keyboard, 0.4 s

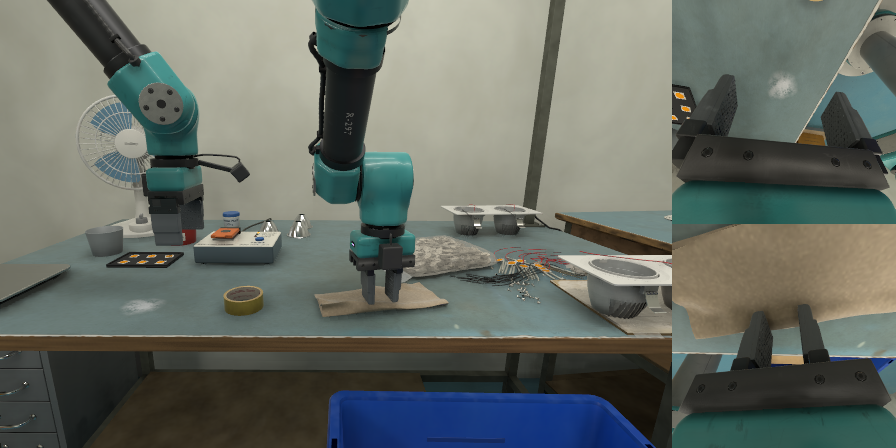R 75 245 538, 0 100 0, 97 0 22, 30. L -255 145 560, 0 100 0, 5 0 -100, 90. Camera 277, 0 23 97, 100 -1 0

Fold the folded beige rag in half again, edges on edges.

R> a3 f8 s1
